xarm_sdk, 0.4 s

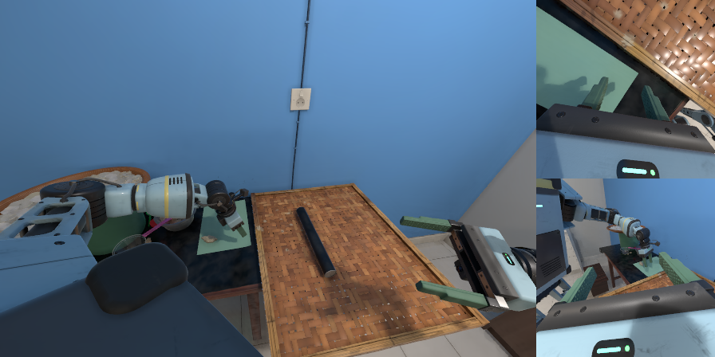R 465 -48 372, -32 95 -7, 93 32 20, 110. L 478 425 100, 29 -8 -95, -39 -92 -4, 59. Camera 154 52 653, 67 49 -55, 59 -81 0
right.set_servo_cartesian([464.8, -47.6, 372.2, 109.0, -77.9, 179.8])
right.set_gripper_position(850)
left.set_servo_cartesian([478.4, 425.0, 100.4, -177.7, -17.7, -23.7])
left.set_gripper_position(459)

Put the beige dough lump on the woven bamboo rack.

right.set_servo_cartesian([464.8, -47.5, 372.2, 109.1, -77.9, 179.7])
left.set_servo_cartesian([441.4, 488.0, 99.9, -177.8, -15.8, -40.0])
left.set_gripper_position(444)
